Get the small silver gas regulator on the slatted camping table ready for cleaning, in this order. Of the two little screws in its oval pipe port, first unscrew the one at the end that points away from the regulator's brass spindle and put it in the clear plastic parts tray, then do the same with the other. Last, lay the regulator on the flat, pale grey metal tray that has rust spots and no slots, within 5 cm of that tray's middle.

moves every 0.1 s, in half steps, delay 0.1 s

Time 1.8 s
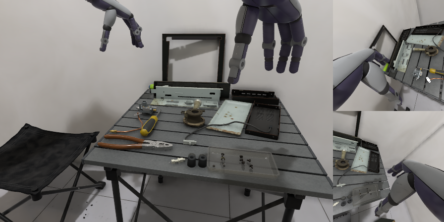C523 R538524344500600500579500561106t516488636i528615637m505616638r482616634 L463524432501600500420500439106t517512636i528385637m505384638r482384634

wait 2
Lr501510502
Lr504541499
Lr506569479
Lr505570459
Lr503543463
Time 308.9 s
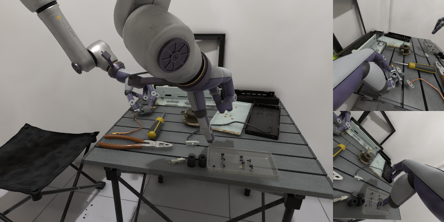C523 R524553356536592513541472587085t517501637i527604638m506601638r489530588 L478574425519579441405500469031t517471636i524427637m506421637r489472570

R475494514505456485500i500495500m500495500 Lt497481494i501504499m499516494
R474494516505454485500t500504500i500495500m500495500 Li501504499m499516494
R477494516503454486500t500504500i500495500m500495500 Lt497479494i501505499m499517494
R477496516503456486500t500504500i500495500m500495500 Lt497478494i501506499m499517494
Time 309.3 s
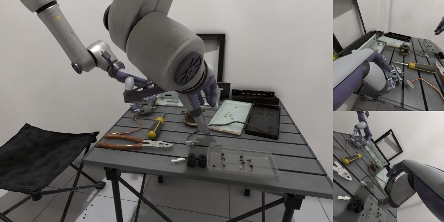C523 R519551360539587529506466594074t517506637i527597638m506596638r489530588 L478574425519579441405500469031t517471636i524427637m506421637r489472570

R477496516505456485500t500504500i500495500m500496500 Lt497477493i501506499m499518493
R477498516505454485500t500504500i500495500m500495500 Li501506499m499518493
R475502520503454486500t500504500i500495500m500497500 Lt497478494i501505499m499517494
R472508523503456486500t500504500i500496500m500497500 Lt497479494i501505499m499517494
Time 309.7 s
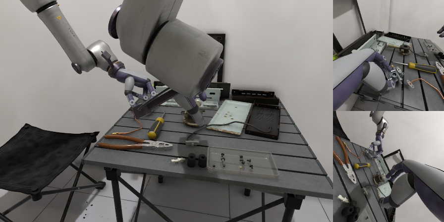C523 R513550365537582544471465589063t517510637i526591638m505590638r489530588 L478574425519579441405500469030t517471636i524427637m505422637r489472570

R469514526503456486500t500504500i500497500m500498500 Li501505499m499517494
R466518525503454486500t500504500i500497500m500497500 Lt497480494i501505499m499516494
R465518527505454485500t500504500r500500499 Li501504499m499516494
R468516527505456485500t500513498i499493499m500492498r500499496 Li501504499m499516494
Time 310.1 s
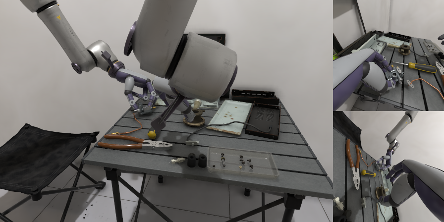C523 R505553371528577557439468572055t517515637i526587638m505587638r489530588 L478574425519579442405500469031t517471636i524427637m506421637r489472570

R468518527503456486500t500502500i500498500m500498500r500501500 Li501504499m499516494
R468518530503456486500t500506499i500496499m500496499r500500499 Li501504499m499516494
R466516528505456487500t500498501i500500501m500501501r500501502 Li501504499m499516494
R466516528505456487500r500500501 Li501505499m499516494
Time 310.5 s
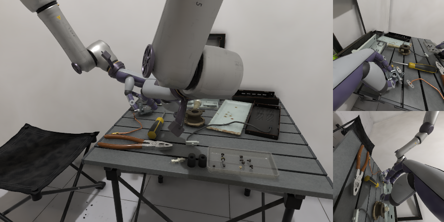C523 R497556378516573567415475547044t517522636i525583637m505583637r489531587 L478574425519579442405500469031t517471636i524427637m505421637r489472570

R468520527503458486500t500505500i500497500m500497500r500499499 Li501505499m499517494
R473526524503464489500t500501500i500499500m500499500r500500501 Lt497479494i501505499m499517494
R479536519503474492500i500499500m500499500 Li501505499m499517494
R487542512502484496500 Li501505499m499517494
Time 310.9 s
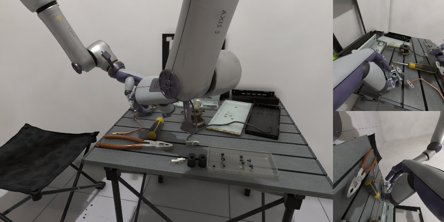C523 R490561384502570571403483520041t517524637i525581638m506581638r489530587 L478574425519579442405500469031t517471636i524427637m506422637r489472570

R494538505500492497500 Lt497480494i501505499m499517494
R500528500 Li501504499m499516494
R500514500 Li501504499m499516494
Li501504499m499516494
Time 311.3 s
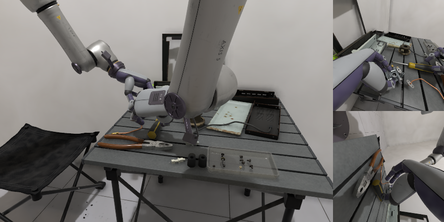C523 R488569385499570572402484514042t517522637i525581638m506582638r489531588 L478574425519579442405500469031t517471636i524427637m506421637r489472570

Li501505499m499517494
Lt497479494i501505499m499517494
R501502499 Li501505499m499517494
R503508497501504501500 Li501505499m499517494
R503514497500508503500 Li501505499m499517494
R502520496500510503500 Li501505499m499517494
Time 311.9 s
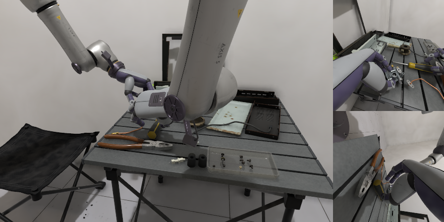C523 R489569385500569572402484515042t517522637i525581638m506582638r489531588 L478574425519579442405500469031t517471636i524427637m505421637r489472570

R502522496 Lt497480494i501505499m499517494
R501522499500504500500 Li501504499m499517494
R501518501 Li501504499m499517494
R500514500 Li501504499m499517494
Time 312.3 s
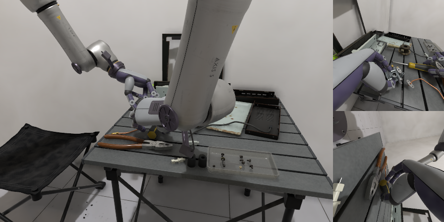C523 R489574384503570572404483520043t517522637i525581638m506582638r489531588 L478574425519579442405500469031t517471636i524427637m505421637r489472570

R500512500 Li501505499m499517494
Rt502498501 Lt497479494i501505499m499517494
Rt504497501 Li501505499m499517494
Rt506496501 Li501505499m499517494
